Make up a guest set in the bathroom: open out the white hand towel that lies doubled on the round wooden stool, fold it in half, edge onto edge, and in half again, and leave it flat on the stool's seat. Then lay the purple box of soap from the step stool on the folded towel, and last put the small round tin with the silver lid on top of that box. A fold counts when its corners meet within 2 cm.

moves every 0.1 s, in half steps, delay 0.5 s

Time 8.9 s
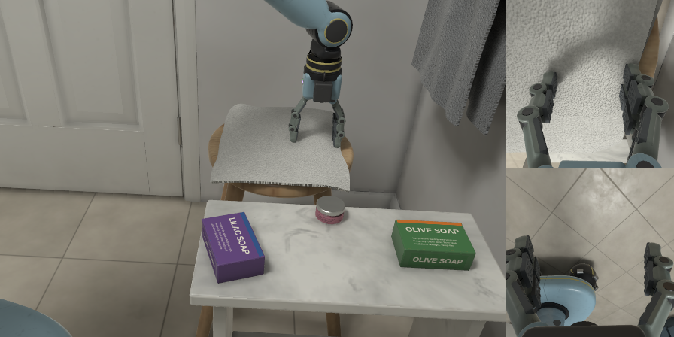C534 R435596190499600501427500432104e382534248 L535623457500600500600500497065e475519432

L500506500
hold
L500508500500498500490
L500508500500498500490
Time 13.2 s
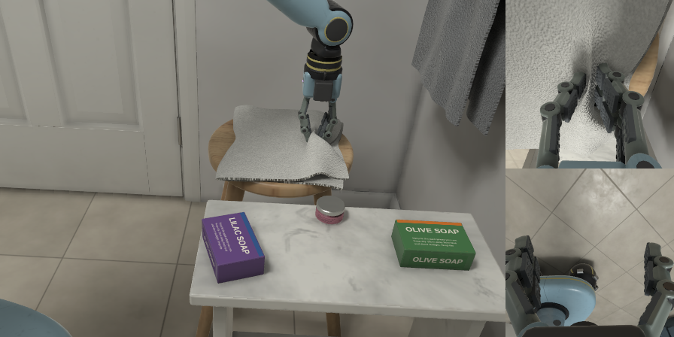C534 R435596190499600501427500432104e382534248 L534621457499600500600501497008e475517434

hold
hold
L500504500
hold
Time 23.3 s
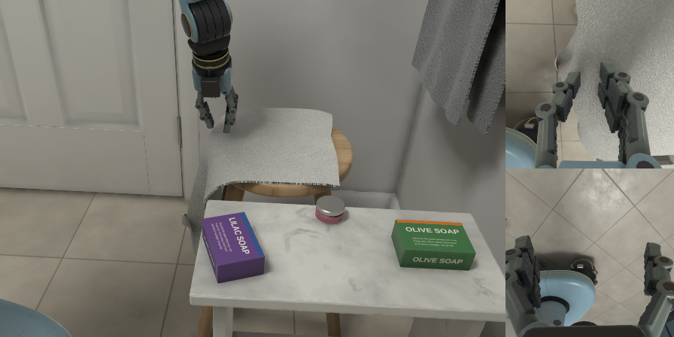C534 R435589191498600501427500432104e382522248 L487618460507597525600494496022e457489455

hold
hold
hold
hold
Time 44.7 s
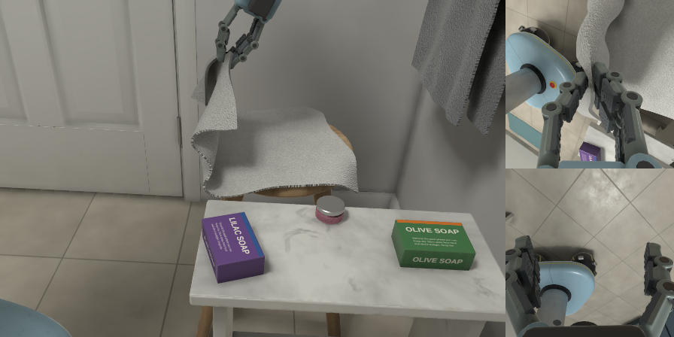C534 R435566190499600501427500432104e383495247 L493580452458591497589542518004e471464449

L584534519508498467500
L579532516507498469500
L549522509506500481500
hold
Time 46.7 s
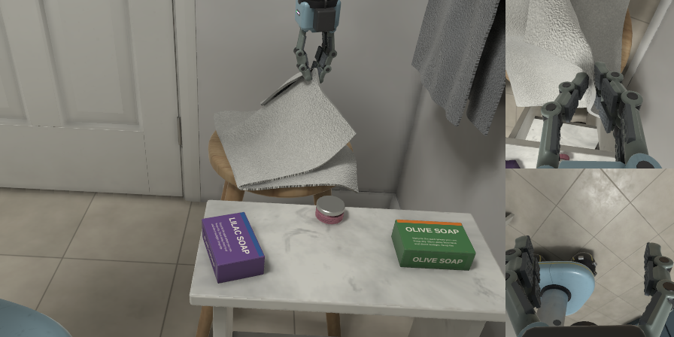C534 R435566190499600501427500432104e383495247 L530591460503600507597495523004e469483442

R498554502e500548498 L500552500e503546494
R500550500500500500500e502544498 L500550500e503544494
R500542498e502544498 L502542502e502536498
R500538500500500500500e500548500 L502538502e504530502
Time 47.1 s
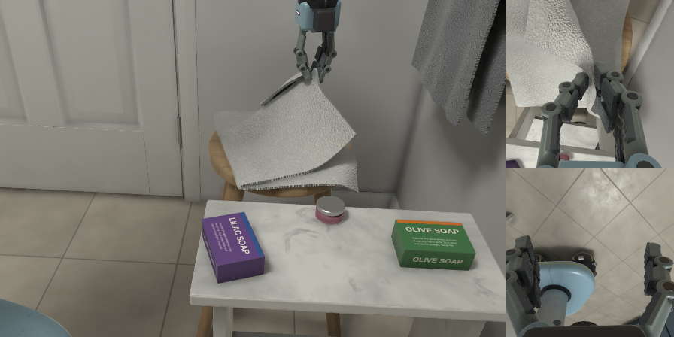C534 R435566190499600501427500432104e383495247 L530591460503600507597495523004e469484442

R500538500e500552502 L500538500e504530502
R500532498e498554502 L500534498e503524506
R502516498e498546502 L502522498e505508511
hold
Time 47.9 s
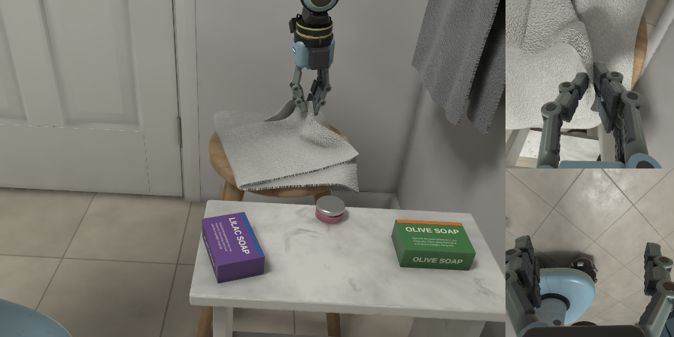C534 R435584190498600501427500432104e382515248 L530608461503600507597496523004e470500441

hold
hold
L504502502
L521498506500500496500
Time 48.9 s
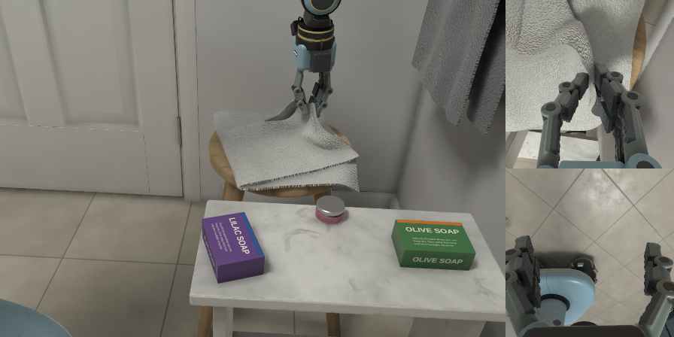C534 R435584190498600501427500432104e382518248 L532609461504600507597495523004e471501440

hold
hold
L502502502
R498504500 L502504502
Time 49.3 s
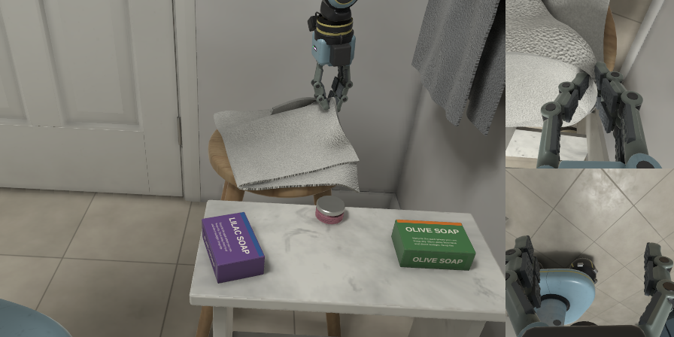C534 R435584190498600501427499432104e382518248 L541607463507600506597492523004e476505433

R498516500e498514500 L500514502e500508500
R498534502e498536500 L500530502e500522504
R498548502e500552502 L500546500e502536500
R500548500e500554500 L502548500e504542496
R502538498e500552500 L502542500e502534502
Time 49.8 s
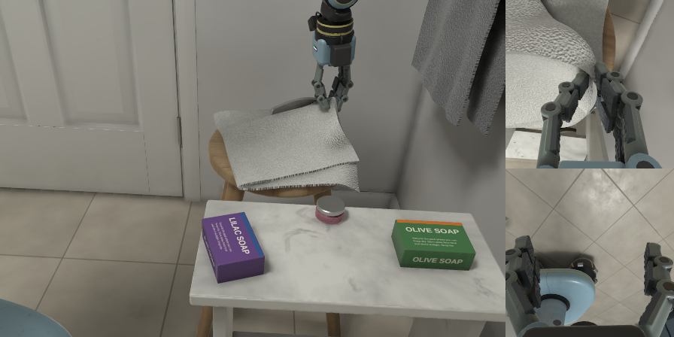C534 R435584190498600501427500432104e382518248 L541607463507599507597491523004e476506433

R502524498e500542500 L502528500e499520510
hold
R500500498 L502502500
R500500500
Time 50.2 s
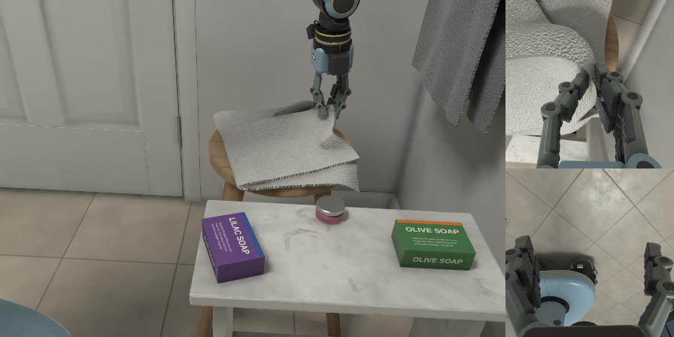C534 R435590191498600501427500432104e382524248 L540612463507600507597491523004e476511432

hold
hold
hold
hold
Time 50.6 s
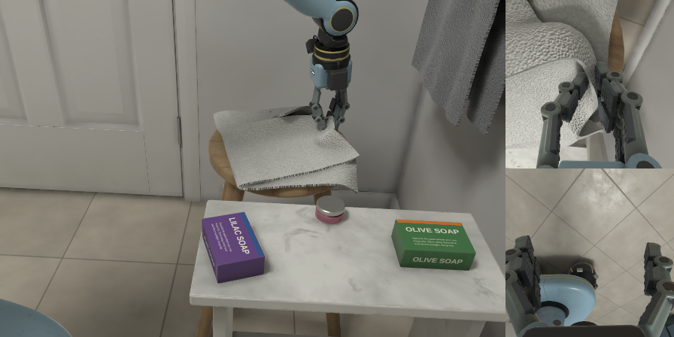C534 R435595190498600501427500432104e382533248 L541618463507599507597491523004e477516433

L504500500500500500510
L506498501500500500520
L506498503
L506496503500500498509
L502490502
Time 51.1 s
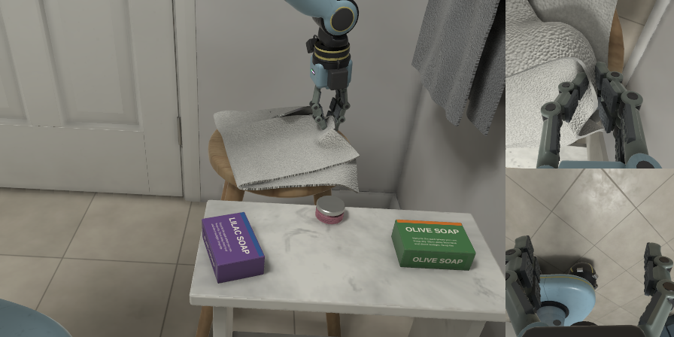C534 R435595190498600501427500432104e382532248 L541618463507599507597491523004e477516433

L498484502500500500500
L494480499
L494480497
hold
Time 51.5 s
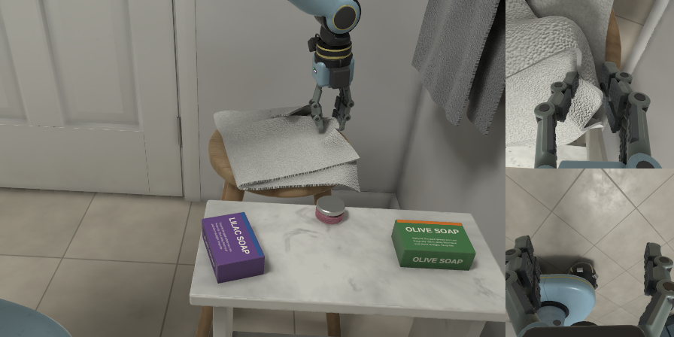C534 R435595190498600501427499432104e382532248 L542617463507599507597491523027e477516432

hold
L500502500
hold
hold
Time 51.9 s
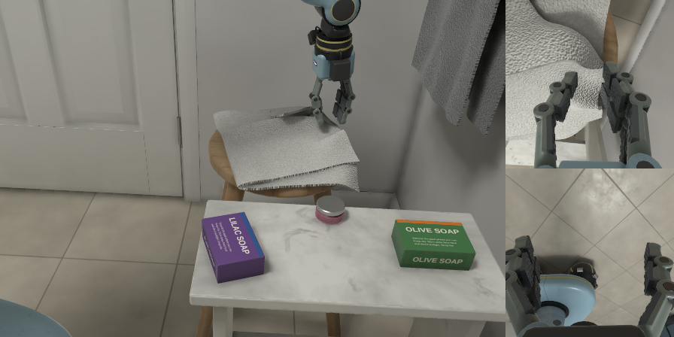C534 R435595190498600501427500432104e382532248 L541613463508599507597491523028e476511437

R500500500
R500488500e498488502 L502492500e500490500
R500470498e498466502 L502474498e498474502
R500456498498500498500e500450500 L502458498e498458504
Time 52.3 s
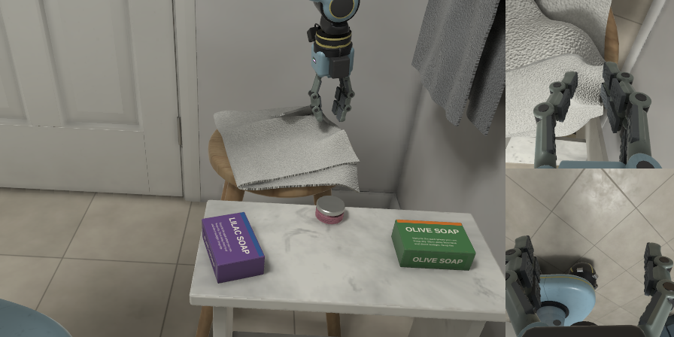C534 R435595190498600501427500432104e382532248 L541612463508599507597491523028e476508438

R500456500e500444500 L500456500e496454504
R498466502500500500500e500444500 L498462502e496462502
R498482502e502460498 L498478502e498476500
L498494502
R500504502
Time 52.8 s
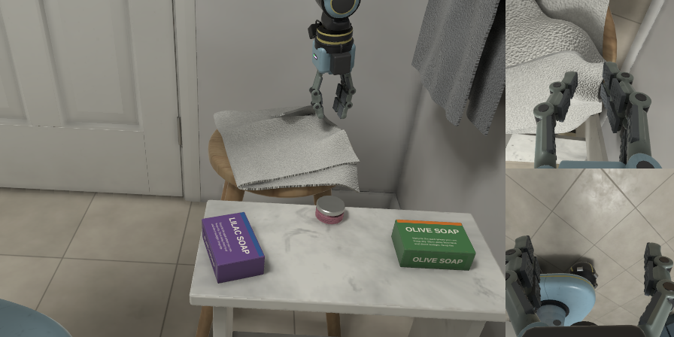C534 R435591190499600501427499432104e382529248 L542609463508599507597491523028e476506439

hold
R500500500
hold
L488504499502504502500
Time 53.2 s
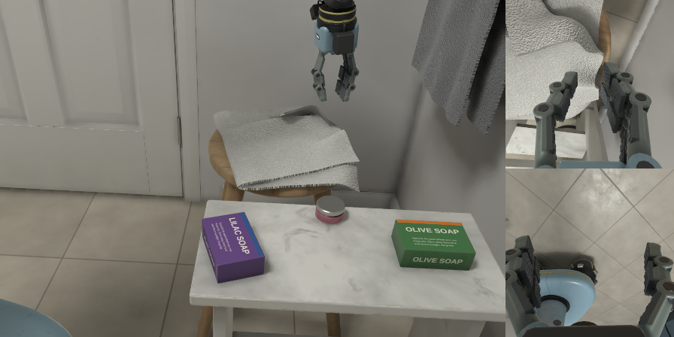C534 R435584190499600500427500432104e382518248 L541601463508599507597491523028e475498439

L457512491504516504500
L425520484504526504500
L412522481503528506500
L412522481503528506500
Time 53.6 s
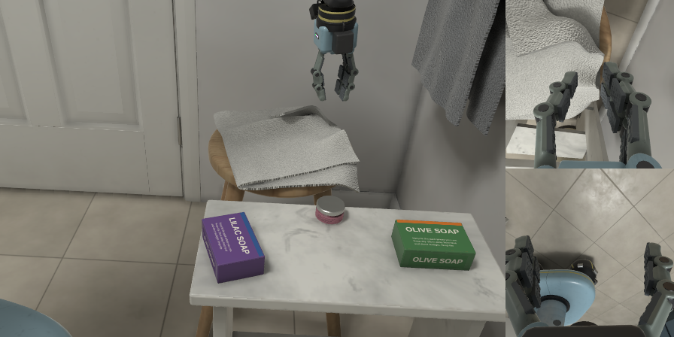C534 R435584190499600500427500432104e382519248 L541601463508599507597491523028e475498439

L416522481503528506500
L415522483503530506500
L419522483504530504500
L421520484504528502500
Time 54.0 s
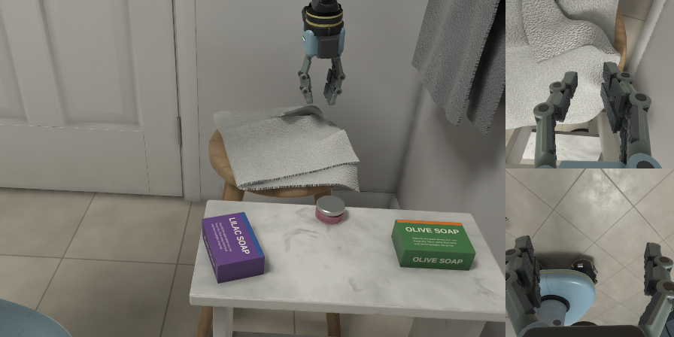C534 R435584190499600500427500432104e382519248 L533603461507599509599492512028e472492444

L421520484504528502500
L433516485502524502500
L465510490500514502500
hold
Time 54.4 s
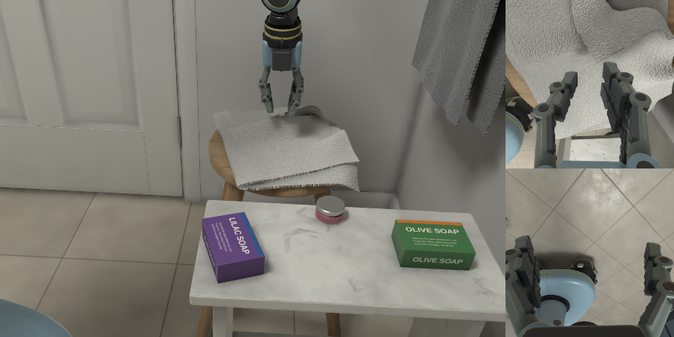C534 R435584190499600500427500432104e382519248 L515607458505599511600496491028e471482448

hold
hold
R500506500 L500506502
R498520500502500502500e502516498 L498518502e506510497
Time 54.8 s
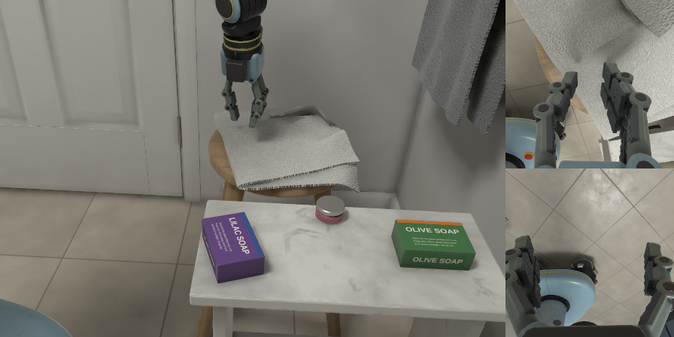C534 R435584190499600500427500432104e382519248 L499610454506599513596498471028e468480451

R498536502e502538498 L498534502502500500500e513524493
R498546502e498556500 L502542500e515532490
R502536498e498550502 L502540500500500500500e513530491
R502520498e500534500 L502528500e511518493
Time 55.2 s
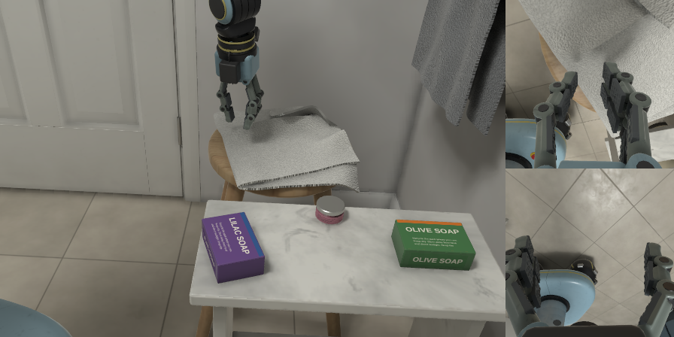C534 R435584190499600500427500432104e382519248 L498611454506599512595498469028e468480451

Re500512500 Le506504497
R500500498500500498500 L500502498
hold
hold
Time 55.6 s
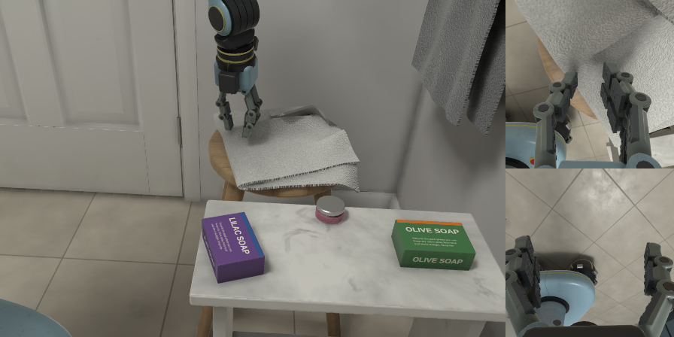C534 R435590191498600501427499432104e382525248 L497616454505599513595499469028e468485451

hold
L502506502
L502510502
L502512502
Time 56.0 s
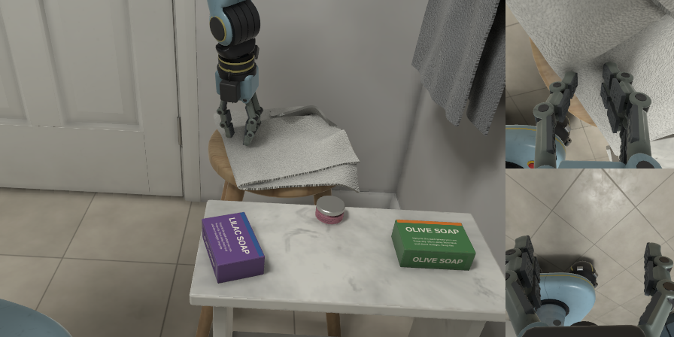C534 R435592190499600501427500432104e382529248 L498619454506599513595499469028e469488450

L500514500
L500514500
L500514500
L500514500
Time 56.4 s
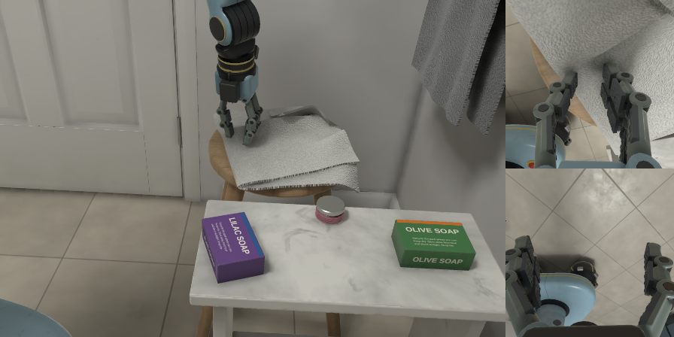C534 R435593190499600501427500432104e382529248 L498620454505599513595499469028e469488450

L500502500
hold
hold
hold
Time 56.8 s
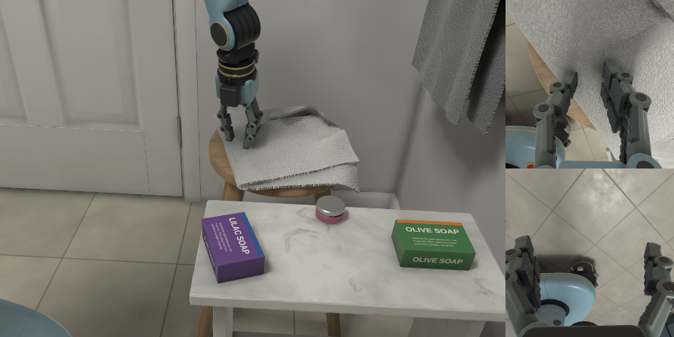C534 R435593190499600501427500432104e382529248 L498622454505599513595499469028e465492451

hold
hold
hold
hold
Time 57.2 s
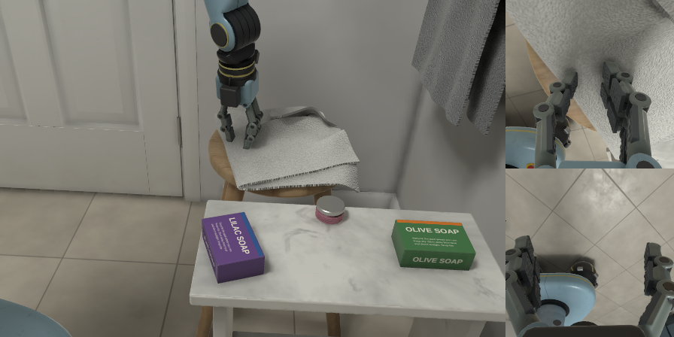C534 R435593190499600501427500432104e382529248 L498622454506599513595499469028e465492451

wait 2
L498506500
hold
L504506500
L524506501
L548504503
L560504502
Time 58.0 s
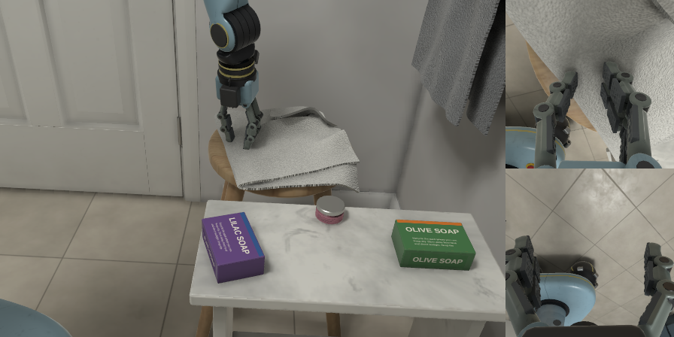C534 R435593190499600501427500432104e382529248 L498622454506599513595499469028e465492451

L562502503
L562502503500500498500
L564502503
L562502503
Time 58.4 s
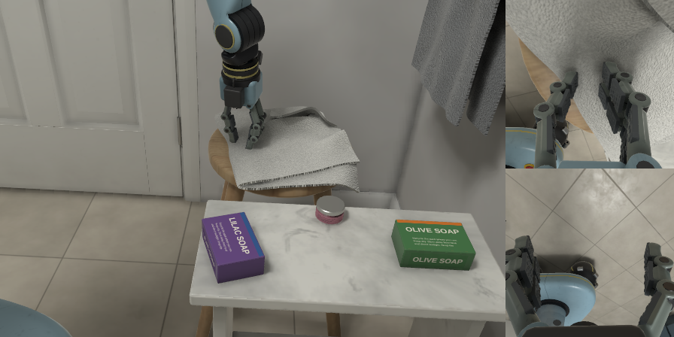C534 R435593190499600501427500432104e382529248 L501622454505599513595499469027e465493451

L562502503
L562504505
L562504505
L560502504
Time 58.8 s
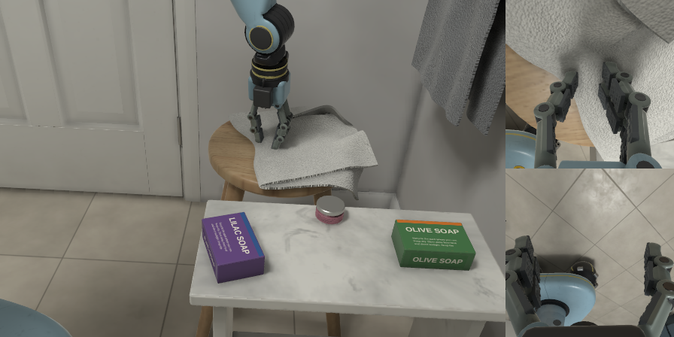C534 R435593190499600501427500432104e382529248 L514622455505599512595499469027e466499448

L560502504
L562502505502500498500
L558504504
L534504502
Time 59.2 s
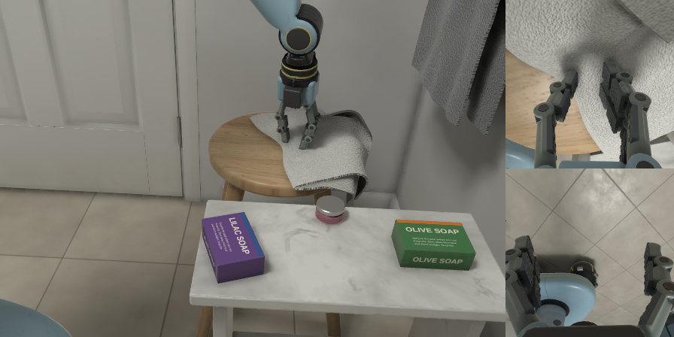C534 R435593190499600501427500432104e382529248 L527622455505599512595499469027e468508443

L512504501
L502504502
hold
hold
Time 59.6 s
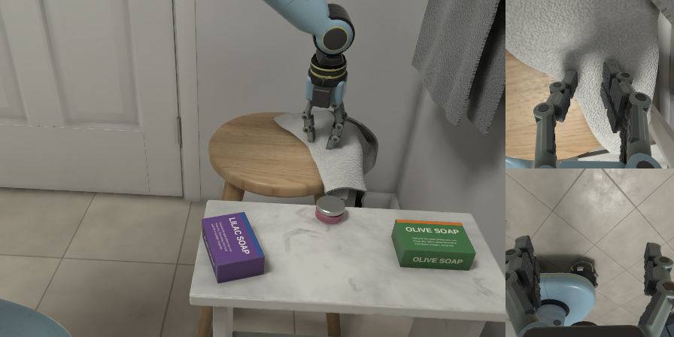C534 R435592190499600501427500432104e382530248 L539622456505599512595499469028e474517432

hold
hold
hold
hold
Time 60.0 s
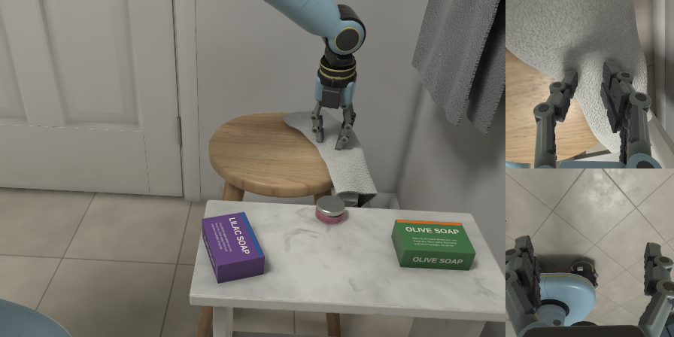C534 R435593190499600501427500432104e382529248 L542622455506599512595499469028e478520426

hold
hold
hold
hold
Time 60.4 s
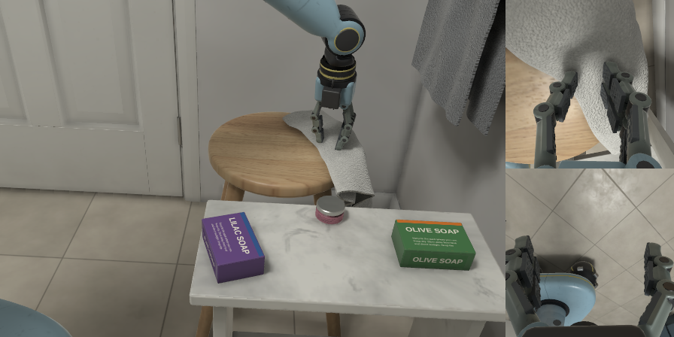C534 R435593190499600501427500432104e382529248 L542622455506599513595498469028e478520426

hold
hold
hold
hold
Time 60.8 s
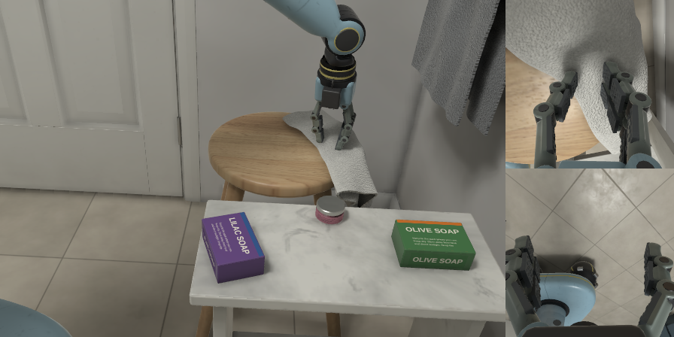C534 R435593190499600501427500432104e382529248 L542622456506599513595498469028e478520426

hold
hold
hold
hold
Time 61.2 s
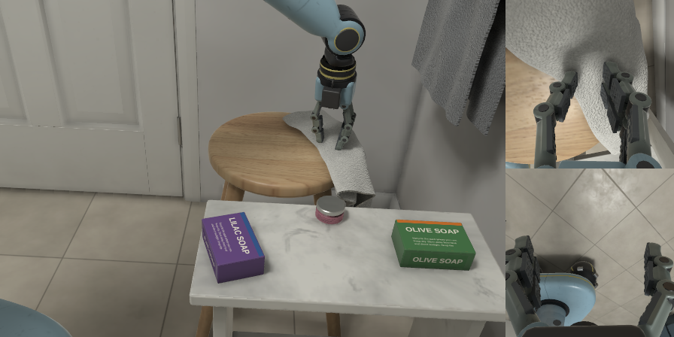C534 R435593190499600501427500432104e382529248 L542622456506599513595498469028e478520426

hold
hold
hold
hold
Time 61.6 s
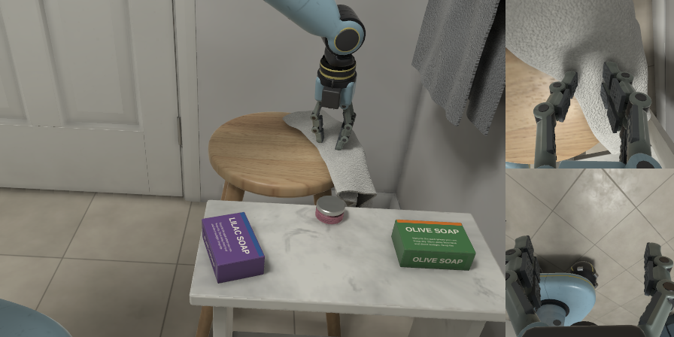C534 R435593190499600501427500432104e382529248 L542622456506599513595498469028e478520426

hold
hold
hold
hold
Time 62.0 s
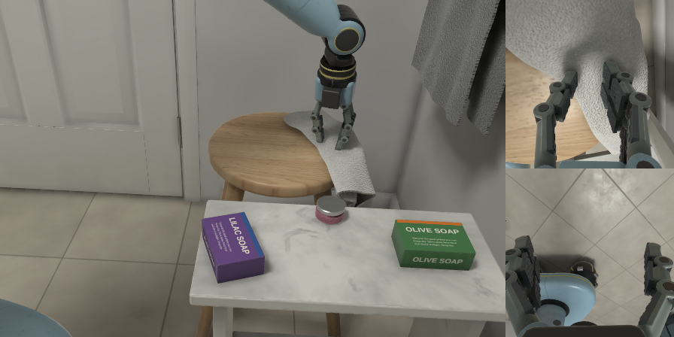C534 R435593190499600501427500432104e382529248 L542622456506599513595498469028e478520426

hold
hold
hold
hold
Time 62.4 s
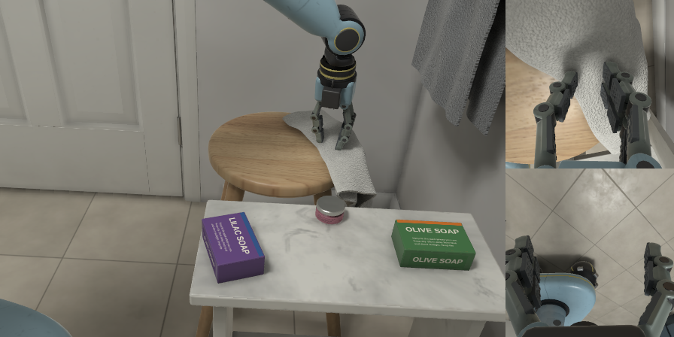C534 R435593190499600501427500432104e382529248 L542622456506599513595498469028e478520426

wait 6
L500506502
hold
L500506500
L500506502
L494508501
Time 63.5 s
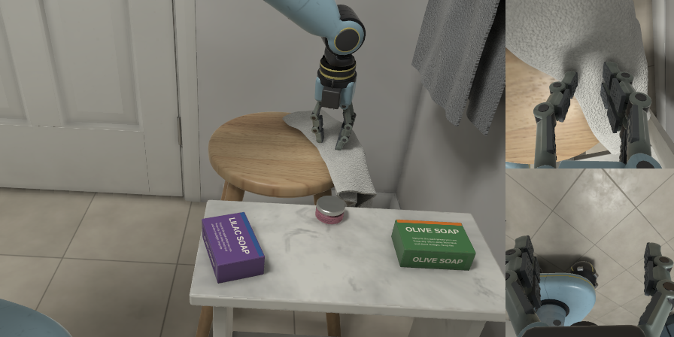C534 R435593190499600501427500432104e382529248 L542622456506599513595498469028e478520426

L474508497
L454508495
L442510494
L440510494
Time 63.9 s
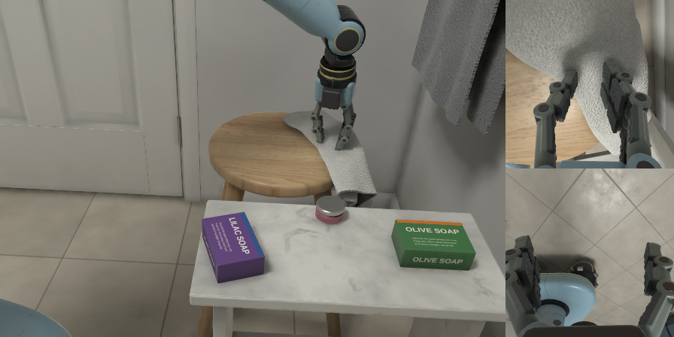C534 R435593190499600501427500432104e382529248 L542622455506599513595498469028e478520426

L440510494
L440512494
L440512494
L440512494
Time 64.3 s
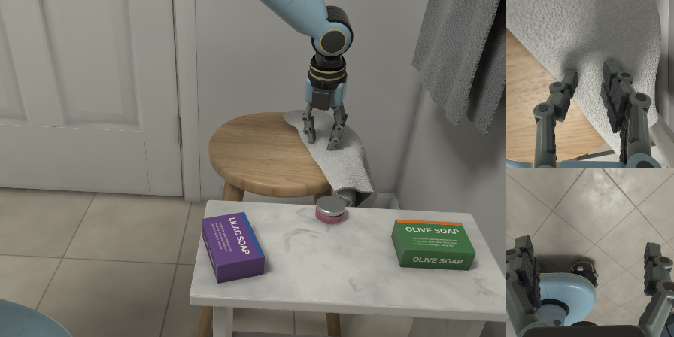C534 R435593190499600501427500432104e382529248 L537622455507599513595498469028e473517433

L438512493
L438512493
L438512495
L440512496
